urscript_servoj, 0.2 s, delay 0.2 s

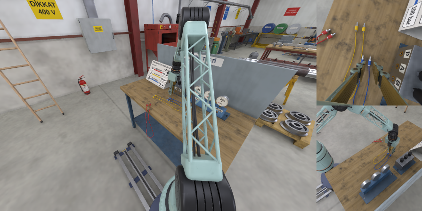R joints 43 48 82 7 47 -60, 723 -609 101, 10 3 -99, 21 -98 0, 29. Torso joints 155. Base. Camera 45 155 716, 60 -50 -62, -65 -76 0
servoj([0.7529, 0.8392, 1.4272, 0.1215, 0.8233, -1.0458])
rq_move(213)
set_torso([0.155])
set_base([0.000, 0.000, 0.0000])

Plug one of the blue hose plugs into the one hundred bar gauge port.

servoj([0.7533, 0.8381, 1.4365, 0.1385, 0.7999, -1.0682])
set_base([0.000, 0.000, 0.0002])
